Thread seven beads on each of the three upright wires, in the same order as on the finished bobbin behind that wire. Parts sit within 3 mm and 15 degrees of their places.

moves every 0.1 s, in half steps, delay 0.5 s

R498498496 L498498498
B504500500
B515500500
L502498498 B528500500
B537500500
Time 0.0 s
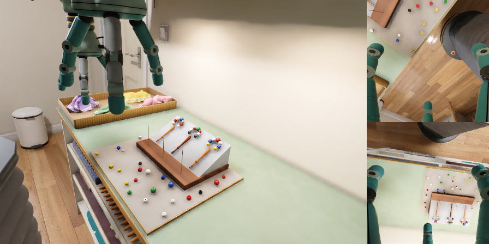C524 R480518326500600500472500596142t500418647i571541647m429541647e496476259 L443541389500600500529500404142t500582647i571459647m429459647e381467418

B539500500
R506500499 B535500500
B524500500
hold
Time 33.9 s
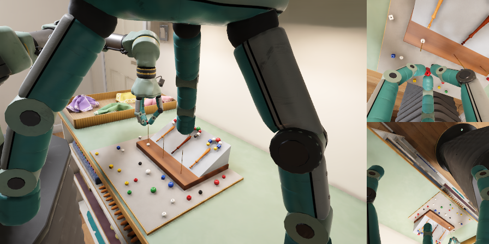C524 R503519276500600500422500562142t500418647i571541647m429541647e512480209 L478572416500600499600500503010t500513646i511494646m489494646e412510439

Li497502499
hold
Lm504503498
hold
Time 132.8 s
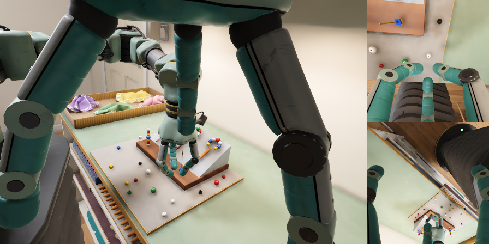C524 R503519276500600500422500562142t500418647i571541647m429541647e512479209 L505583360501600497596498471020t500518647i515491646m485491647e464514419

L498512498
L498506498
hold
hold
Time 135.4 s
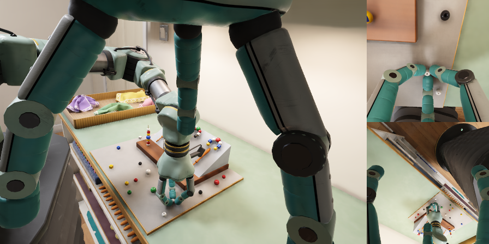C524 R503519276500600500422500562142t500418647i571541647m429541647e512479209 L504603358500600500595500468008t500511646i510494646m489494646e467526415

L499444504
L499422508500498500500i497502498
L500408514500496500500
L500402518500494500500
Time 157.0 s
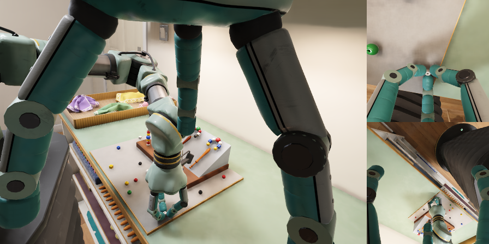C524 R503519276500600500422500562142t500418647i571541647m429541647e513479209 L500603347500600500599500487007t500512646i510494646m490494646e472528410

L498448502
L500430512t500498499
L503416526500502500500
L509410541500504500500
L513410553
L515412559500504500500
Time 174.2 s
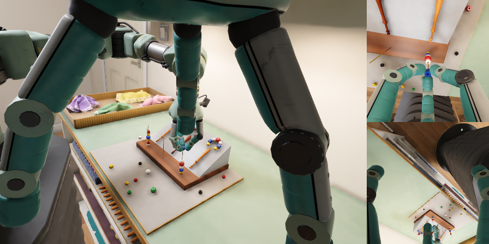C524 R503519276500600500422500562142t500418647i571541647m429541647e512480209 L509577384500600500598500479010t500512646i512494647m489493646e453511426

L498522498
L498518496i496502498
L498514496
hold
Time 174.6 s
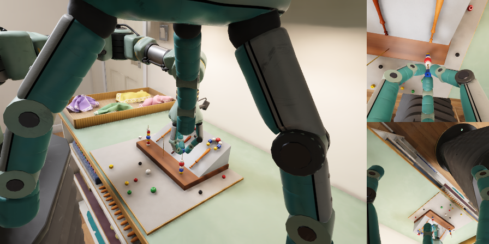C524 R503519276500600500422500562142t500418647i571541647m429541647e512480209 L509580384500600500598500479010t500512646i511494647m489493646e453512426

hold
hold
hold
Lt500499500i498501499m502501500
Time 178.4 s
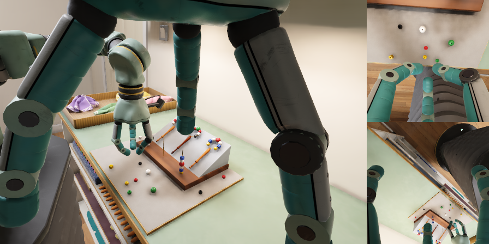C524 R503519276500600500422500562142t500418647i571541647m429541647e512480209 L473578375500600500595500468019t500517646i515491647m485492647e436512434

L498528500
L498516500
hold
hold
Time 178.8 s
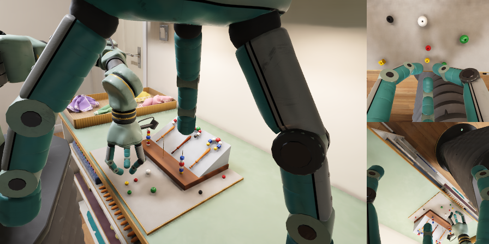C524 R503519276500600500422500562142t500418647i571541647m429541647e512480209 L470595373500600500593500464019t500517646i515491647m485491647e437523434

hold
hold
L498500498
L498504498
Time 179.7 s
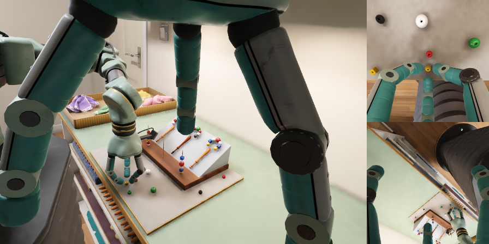C524 R503519276500600500422500562142t500418647i571541647m429541647e512480209 L469600374500600500593500464019t500517646i515491647m485491647e437526434

hold
hold
L500502498t500496500i496502500m504502500
Li495503500m505502500
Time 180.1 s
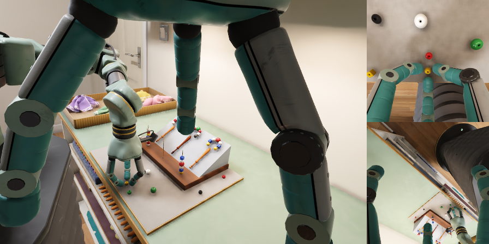C524 R503519276500600500422500562142t500418647i571541647m429541647e512480209 L470602374500600500593500464019t500517646i515491647m485491647e437527434

Lt500496500
Lt500498499i497502498m503502498
Lt500497499i496503498m504503498
Lt500497499m504502498
Li497502499
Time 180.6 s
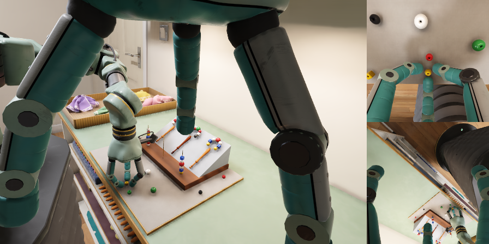C524 R503519276500600500422500562142t500418647i571541647m429541647e512480209 L470603374500600500593500464018t500517646i515491647m485492647e437527434

hold
hold
L496494501
L496484501
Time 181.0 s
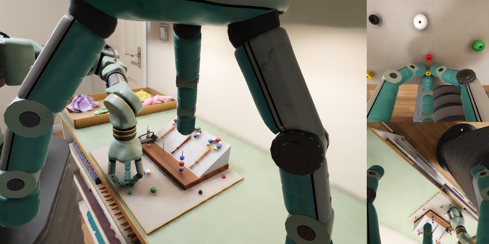C524 R503519276500600500422500562142t500418647i571541647m429541647e512480209 L470603374500600500593500464008t500513646i510494646m490494646e437528433

L498464502
L502444502m502502499
L515426504500498500500e502454502
L527414507500496500500
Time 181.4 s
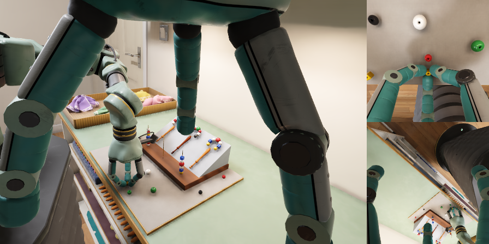C524 R503519276500600500422500562142t500418647i571541647m429541647e512480209 L470603374500600500593500464007t500512646i510495646m490494646e437527434

L544410511500494500500
L556412511500492500500
L564414514500492500500
L571418517500492500500
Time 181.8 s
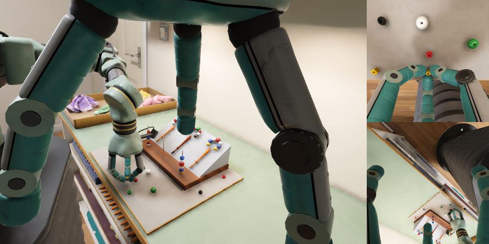C524 R503519276500600500422500562142t500418647i571541647m429541647e512480209 L470596374500600500593500464007t500512646i509495646m490494646e437523434

L579430520500492500500
L588444523500492500500
L594464524500490500500
L594480524500490500500
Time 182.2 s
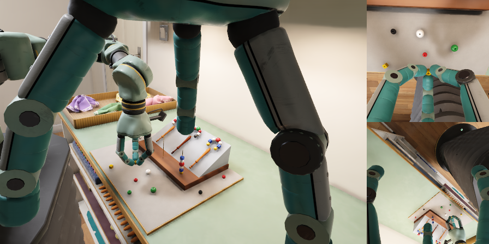C524 R503519276500600500422500562142t500418647i571541647m429541647e512480209 L477584376500600500594500467007t500512646i509495646m490494646e438517434

L587490521502490500500
L577496518502492498500
L560504513502492498500
L541514509
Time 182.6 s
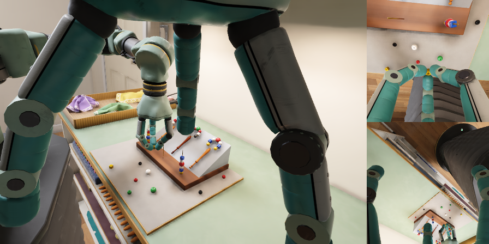C524 R503519276500600500422500562142t500418647i571541647m429541647e512480209 L490574379500600500596500471007t500512646i509495646m490495646e442510432

L523516505
L510514501
L502508500
L498506498500498500500
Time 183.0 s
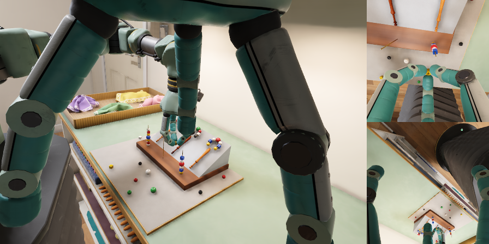C524 R503519276500600500422500562142t500418647i571541647m429541647e512479209 L505572383499600500597501476007t500512646i509495646m490495646e450508428

hold
hold
hold
hold
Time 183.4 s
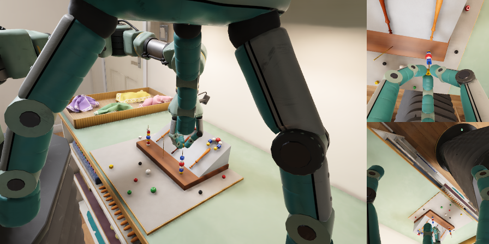C524 R503519276500600500422500562142t500418647i571541647m429541647e512479209 L509575384500600500598500478007t500512646i509495646m490495646e453510426

L498498498
hold
L498500496
L498502496
hold
L498502498
L498504500
L498508500
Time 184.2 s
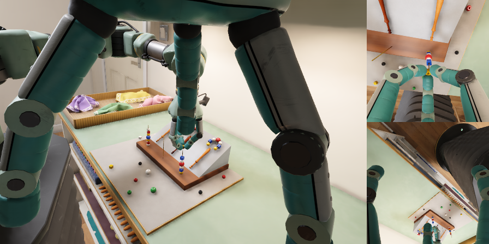C524 R503519276500600500422500562142t500418647i571541647m429541647e512479209 L509576384500600500598500479007t500512646i509495646m490495646e453510426

L498510500
L498514500
L500516498
L500518498
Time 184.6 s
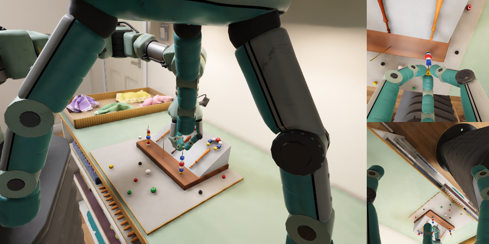C524 R503519276500600500422500562142t500418647i571541647m429541647e512479209 L509576383500600500598500479007t500512646i509495646m490495646e453511426

L500516498
L500512498
hold
hold
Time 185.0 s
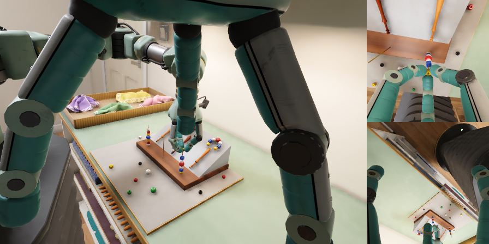C524 R503519276500600500422500562142t500418647i571541647m429541647e512479209 L509578384500600500598500479007t500512646i509495646m490495646e453512426

hold
hold
Lt500499499i499501499m501500499
Lt500501500i499500500m500501500
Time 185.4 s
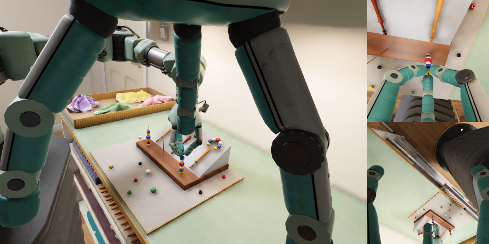C524 R503519276500600500422500562142t500418647i571541647m429541647e512479209 L509581384500600500598500479007t500512646i509495646m490495646e454514426

Lt500502500i501499500m499499500
Lt500503500i503498500m497499500
Lt500504500i504498500m496498500
Li504498500
Lt500503500i504498500m497498500
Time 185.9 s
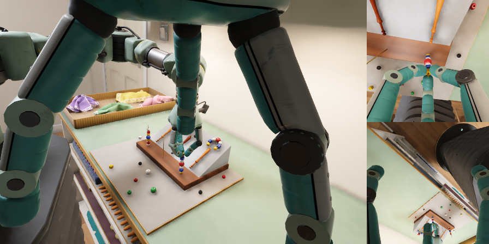C524 R503519276500600500422500562142t500418647i571541647m429541647e512479209 L509582383500600500598500479007t500512646i509495646m490494646e454514426

Li503499501m498498501
Lt500501501i502499501
Lm499499501
hold
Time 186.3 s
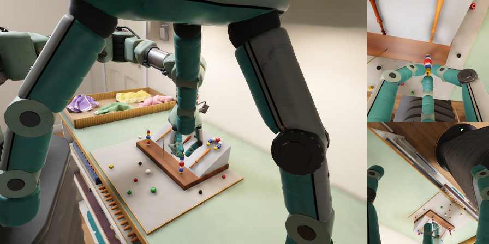C524 R503519276500600500422500562142t500418647i571541647m429541647e512479209 L509582383500600500598500479013t500515646i512493646m488493646e454514426

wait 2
L496490499
L496480499
L498460500
L503446496500504500500
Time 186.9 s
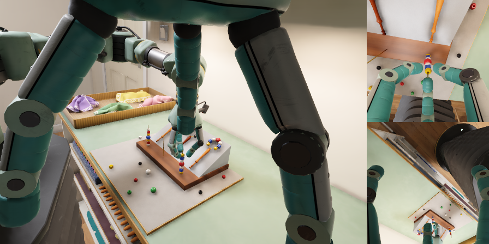C524 R503519276500600500422500562142t500418647i571541647m429541647e512479209 L509582383500600500598500479020t500518647i516491647m485491647e454514426

L523446477500512500500
L546460452500520500500t500499500
L566482433500526500500
L575506426500530500500
L566540435500530500500
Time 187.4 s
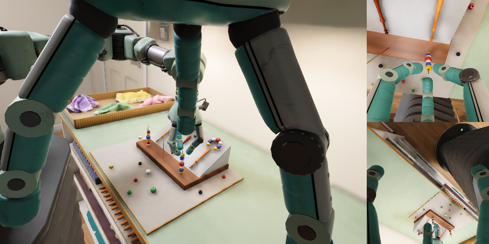C524 R503519276500600500422500562142t500418647i571541647m429541647e512479209 L509578384500600500598500479020t500518647i516491647m485491647e453513426

L550572449500530498500
L526596470500530498500
L508604485500530498500
L498596496500528498500
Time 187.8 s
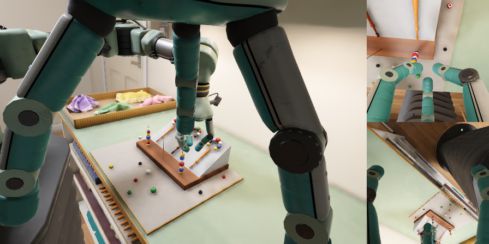C524 R503519276500600500422500562142t500418647i571541647m429541647e512479209 L518573375499600500594501467020t500517647i516491647m485491647e463508419

L492582501500522498500
L492560503500514498500
L494540501
L494522499
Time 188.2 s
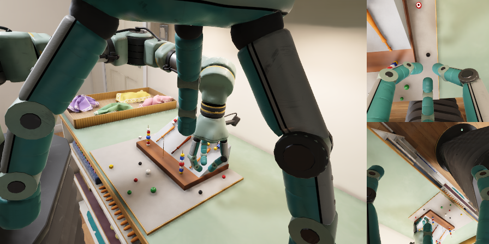C524 R503519276500600500422500562142t500418647i571541647m429541647e512479209 L525587369499600500587501451020t500517647i516491647m485491647e471516412

L496510499
L496504499
hold
hold
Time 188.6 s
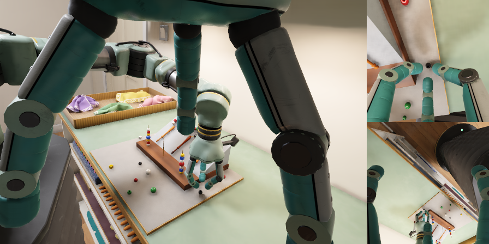C524 R503519276500600500422500562142t500418647i571541647m429541647e512479209 L524597369500600500582500443020t500517647i516491647m485491647e471522412

hold
L498500500500510500500
L498504498500518500500
L500508498500526500500
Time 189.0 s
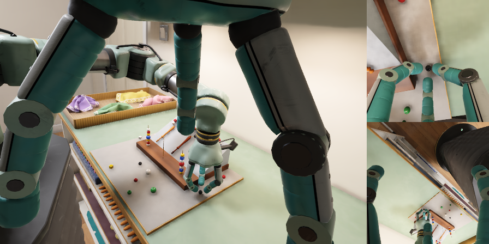C524 R503519276500600500422500562142t500418647i571541647m429541647e512479209 L524600368500600500582500443020t500517647i516491647m485491647e471524412

L500512498500526500500
L498512498500520500500
L496512499500514500500
L496510499
L498506498
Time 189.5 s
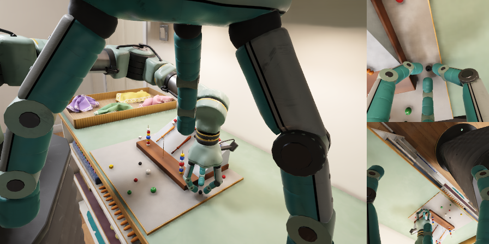C524 R503519276500600500422500562142t500418647i571541647m429541647e512479209 L524601368500600500578500438020t500517647i516491647m485491647e471524412

L498502498
Lt500501500i499500500
Lt500496500i496503500m504503500
Lt500495500
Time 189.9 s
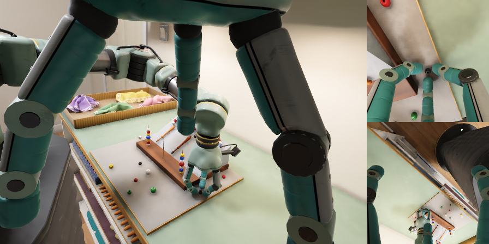C524 R503519276500600500422500562142t500418647i571541647m429541647e512479209 L524603368500600500571500430020t500517647i516491647m485491647e471524412

Li495503500m504503500
Lt500497498i496502498m504502498
Lt500496499i495503498m505503498
Lt500497499
hold
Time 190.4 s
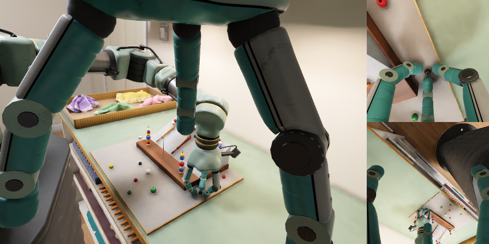C524 R503519276500600500422500562142t500418647i571541647m429541647e512479209 L524603368500600500570500429017t500516647i514492647m486492647e471525411

hold
hold
L498494500
L498486500
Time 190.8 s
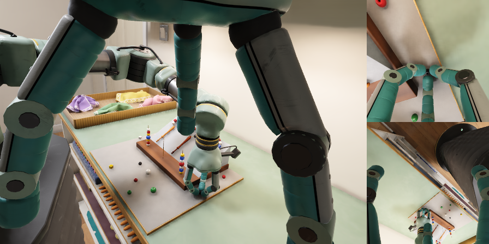C524 R503519276500600500422500562142t500418647i571541647m429541647e512480209 L524603368500600500570500429008t500512646i510494646m489494646e471525411

L498470500
L500452498
L501430496
L503412494m502501499
L503394496
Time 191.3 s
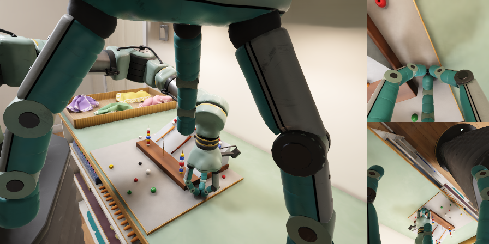C524 R503519276500600500422500562142t500418647i571541647m429541647e512479209 L524603368500600500570500429007t500511646i510494646m490494646e471525411

L500386500500496500500i498501499
L491388511500488500500
L479400525500478502500
L458430548500470502500
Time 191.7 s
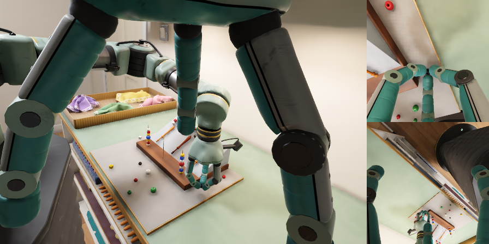C524 R503519276500600500422500562142t500418647i571541647m429541647e512479209 L524594368500600500570500429007t500511646i510494646m490494646e471519412

L436460567500466502500
L423484580500464500500
L420494585500464500500
L422498586500464500500
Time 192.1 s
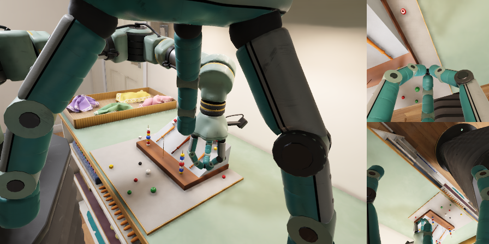C524 R503519276500600500422500562142t500418647i571541647m429541647e512479209 L524576369500600500574500433007t500511646i510494646m490494646e469508413

L426500584500466500500
L427502580500466500500
L433500573500466502500m502500499
L440502564500464502500
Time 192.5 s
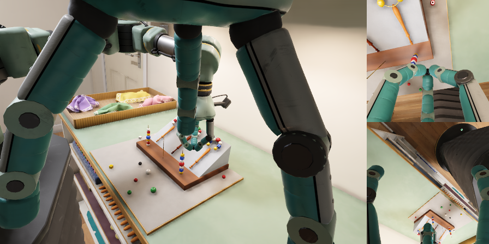C524 R503519276500600500422500562142t500418647i571541647m429541647e512479209 L515572379500600500584500446007t500511646i510494646m490494646e461506420

L449502557500466502500
L461508543502470500500
L472514530502478500500i497501499m502502499
L482516514
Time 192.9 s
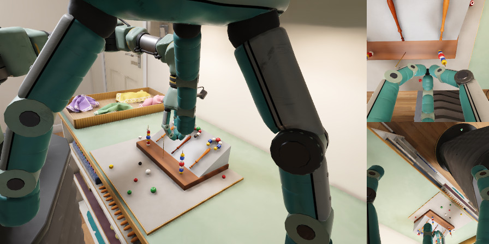C524 R503519276500600500422500562142t500418647i571541647m429541647e512480209 L502572394500600500594500466007t500511646i510494646m490494646e442508432

L489512505500494500500
L496508501
L498504498i498501499m502501499
Lt500499499
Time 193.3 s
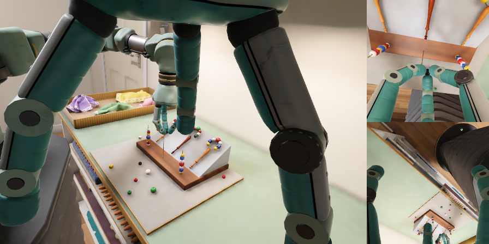C524 R503519276500600500422500562142t500418647i571541647m429541647e512480209 L495573402500600500598500481007t500511646i510494646m490494646e434509435

Lm502500499
hold
Lt500498499m502501499
Li497502498m503502499
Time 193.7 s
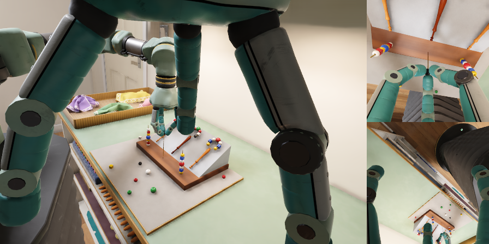C524 R503519276500600500422500562142t500418647i571541647m429541647e512480209 L494576403500600500599500485007t500511646i510494646m490494646e431510436

hold
hold
L500498498
hold
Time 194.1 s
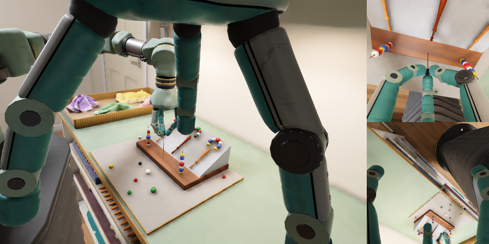C524 R503519276500600500422500562142t500418647i571541647m429541647e512479209 L494576403500600500599500485007t500511646i510494646m490494646e431511436

hold
hold
L498500498
L498502498
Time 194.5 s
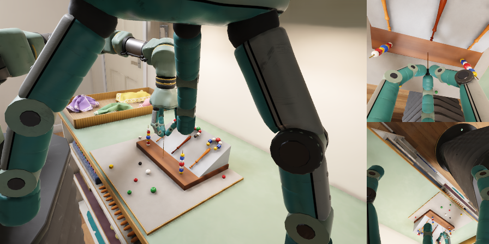C524 R503519276500600500422500562142t500418647i571541647m429541647e512479209 L494576403500600500599500485007t500511646i510494646m490494646e431511436

L498506498
L500508498
L500512498
L500514498
L500518498m503501498
L500522498
L498528498
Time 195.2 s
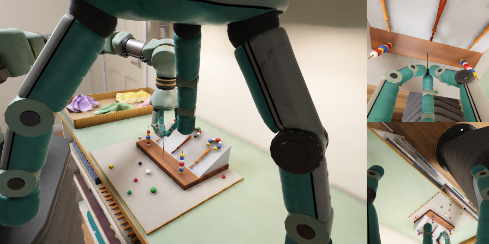C524 R503519276500600500422500562142t500418647i571541647m429541647e512479209 L494577403500600500599500485007t500511646i510494646m490494646e432511436

L498534498
L498536498
L498540498
L498540498t500498499
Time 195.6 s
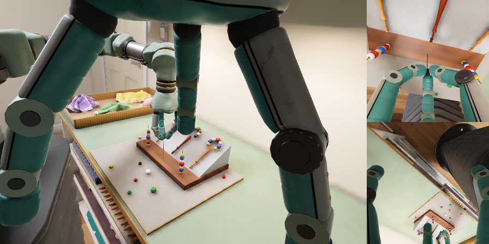C524 R503519276500600500422500562142t500418647i571541647m429541647e512479209 L494580403500600500599500485007t500511646i510494646m490494646e432513436

L496542499e508514499
L496540499
L496536499
L498530496
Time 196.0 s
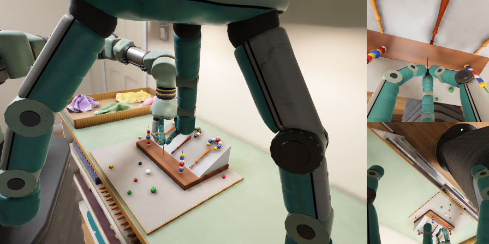C524 R503519276500600500422500562142t500418647i571541647m429541647e512480209 L494586403500600500599500485007t500511646i510494646m490494646e433516436

L498524496
L498516498
hold
L500502498
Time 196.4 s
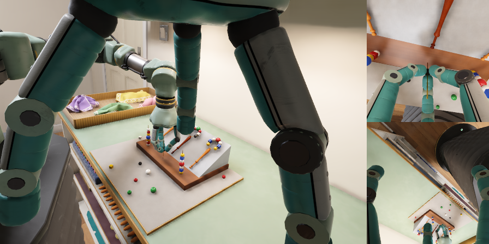C524 R503519276500600500422500562142t500418647i571541647m429541647e512479209 L494592403500600500599500485007t500511646i510494646m490494646e433517435

hold
hold
hold
Li498501499m502501499
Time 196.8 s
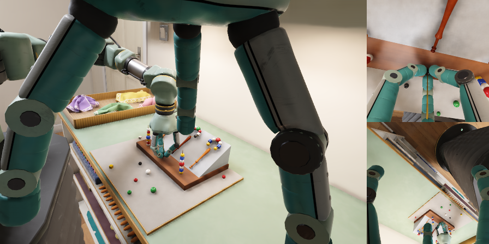C524 R503519276500600500422500562142t500418647i571541647m429541647e512479209 L494597403500600500599500485007t500511646i510495646m490494646e434520435

Lt500499500i499500500m501500500
Lt500501500i501500500m499500500
Lt500502500i502499500m498499500
Lt500504500i503498500m497498500
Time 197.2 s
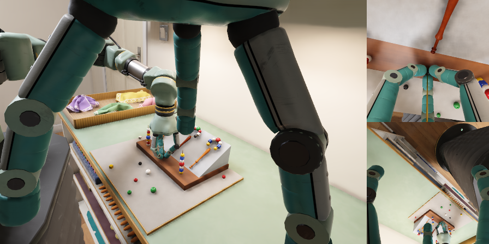C524 R503519276500600500422500562142t500418647i571541647m429541647e512479209 L494597403500600500599500485007t500511646i510495646m490494646e434520435

Lt500504500i504498500m496498500
Lt500504500i503498500
Lt500503500i503498500m497498500
Lt500503500
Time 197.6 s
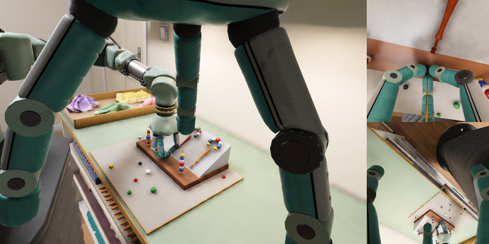C524 R503519276500600500422500562142t500418647i571541647m429541647e512479209 L494597403500600500599500485008t500511646i511494646m489494646e434520435

Lt500502501m499499501
Lm499500501
hold
hold
